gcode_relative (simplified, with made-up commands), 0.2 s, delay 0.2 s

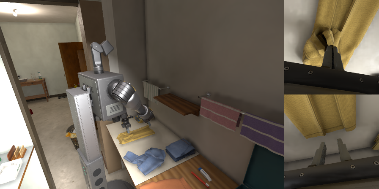R 545 64 81, 41 -10 -91, 24 97 0, 30. L 310 119 65, 14 -4 -99, -11 -99 2, 2. Base. Camera -330 -919 874, 60 73 -33, 76 -64 -5

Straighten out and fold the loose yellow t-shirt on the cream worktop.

T2 G91 G1 X-1.4 Y-5.5 Z-5.7 A-0.1 B0.5 C1.0 S0.3
